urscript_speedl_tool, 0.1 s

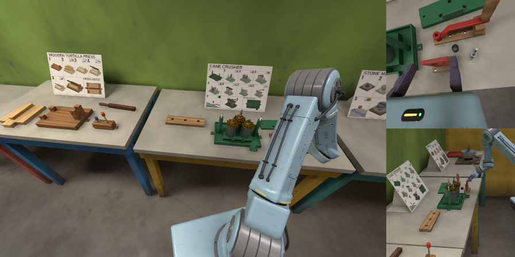R 510 593 508, 9 62 78, 99 0 -11, 72. Base. Camera 696, 0 71 70, 100 0 0

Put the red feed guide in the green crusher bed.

speedl(in_tool([-0.032, -0.015, 0.079, -0.02, -0.01, -0.02]), a=5)
rq_move(18)
set_base([0.000, 0.000, 0.00])
